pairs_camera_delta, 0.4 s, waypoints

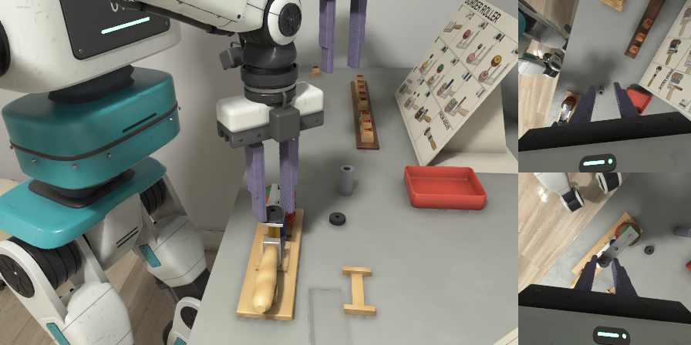R 20 48 634, 4 86 50, 89 -26 38, 34. L 142 -192 786, 4 87 50, 91 -24 33, 42. Base. Camera 1272, -4 -87 -50

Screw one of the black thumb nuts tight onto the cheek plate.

R: position x=+0 y=+0 z=+0 rotation rx=-2.3 ry=-47.8 rz=-27.5 | L: position x=+0 y=+0 z=+0 | base forward=+0 left=+0 turn_left=+0.0
